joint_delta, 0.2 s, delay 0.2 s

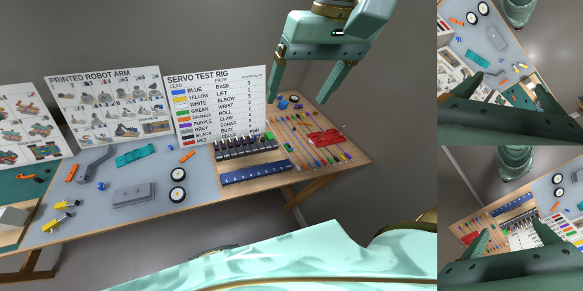R joints 129 55 -88 121 -105 130 -142, 341 -226 372, -1 1 -100, 24 97 1, 91. L joints 136 69 -100 109 -123 143 -153, 383 360 372, 0 0 -100, -64 76 0, 110. Torso joints 355. Base. Camera 133 -18 535, 60 -15 -78, -24 -97 0

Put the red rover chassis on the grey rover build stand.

R473644412481383495489500 L500500500500500501500500 B500500500
